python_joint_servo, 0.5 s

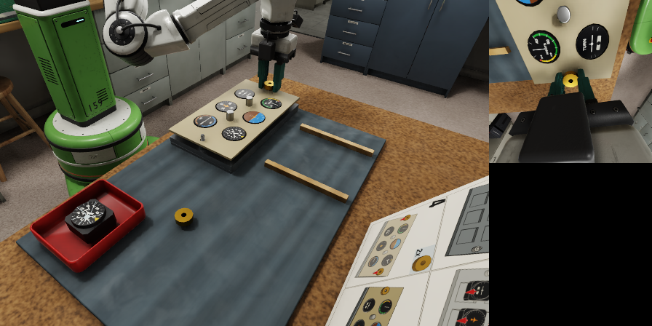R joints 61 39 -86 122 44 -116 137, 749 -17 65, 0 1 -100, -100 -2 0, 28. Torso joints 473. Camera 1037 -670 421, -35 66 -66, 87 50 4
arm.servo_j([1.063, 0.673, -1.505, 2.129, 0.776, -2.028, 2.388])
arm.gripper.move(0.028)
torso.move(0.473)

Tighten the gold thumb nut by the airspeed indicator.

arm.servo_j([1.063, 0.673, -1.506, 2.128, 0.776, -2.027, 2.385])
arm.gripper.move(0.044)
